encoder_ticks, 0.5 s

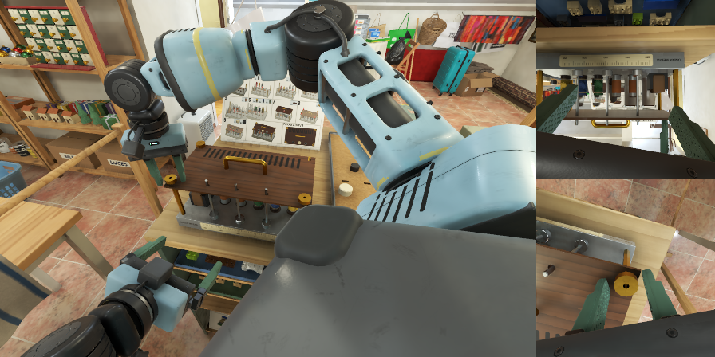R joints -37 143 57 85 113 -78 78, 570 -267 1005, 0 -2 -100, 63 78 -1, 40. L joints 105 15 -99 116 -157 39 -130, 411 -170 955, 33 -83 -45, 94 26 20, 110. Torso joints 419. Base. Head -55 40. Camera 156 -70 1336, 44 -63 -64, -82 -57 0
1630,3677,2691,3013,3334,1162,2935,40,3240,2213,924,3368,256,2494,570,110,419,0,0,2048,1423,2502

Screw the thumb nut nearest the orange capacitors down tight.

1618,3668,2716,3019,3315,1151,2631,40,3240,2213,924,3368,256,2494,570,110,419,0,0,2048,1423,2502
